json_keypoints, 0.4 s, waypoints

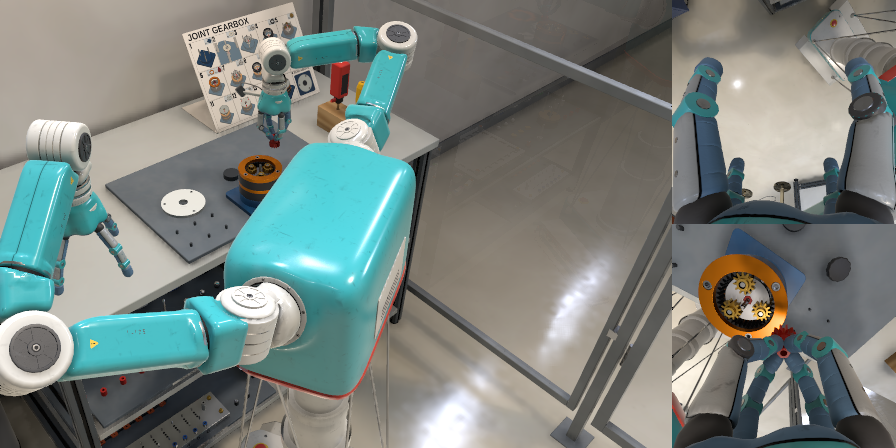R 299 -433 1038, 0 0 -100, -65 -76 0, 7, tips 0 -10 123, 10 0 123, 0 10 122, -10 0 122. L 321 270 1204, 0 0 -100, 0 -100 0, 126, tips 0 73 123, 73 0 123, 0 -73 123, -73 0 123. Base. Camera -265 888 1947, 21 -74 -64, -94 -33 6
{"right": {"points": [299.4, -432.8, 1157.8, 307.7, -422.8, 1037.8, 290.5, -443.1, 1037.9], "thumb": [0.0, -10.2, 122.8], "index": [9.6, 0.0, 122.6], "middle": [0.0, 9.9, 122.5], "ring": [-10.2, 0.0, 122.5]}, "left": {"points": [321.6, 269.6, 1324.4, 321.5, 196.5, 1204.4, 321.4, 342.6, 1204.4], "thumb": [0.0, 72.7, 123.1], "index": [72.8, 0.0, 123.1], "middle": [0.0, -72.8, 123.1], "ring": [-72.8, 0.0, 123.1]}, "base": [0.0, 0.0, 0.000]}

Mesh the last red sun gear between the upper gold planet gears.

{"right": {"points": [315.8, -382.1, 1139.8, 323.5, -375.2, 1019.8, 308.6, -388.5, 1019.8], "thumb": [0.0, -2.4, 118.7], "index": [-2.5, 0.0, 115.9], "middle": [0.0, -2.0, 115.8], "ring": [1.8, 0.0, 115.9]}, "left": {"points": [321.5, 269.7, 1324.4, 321.5, 196.6, 1204.5, 321.3, 342.7, 1204.4]}}
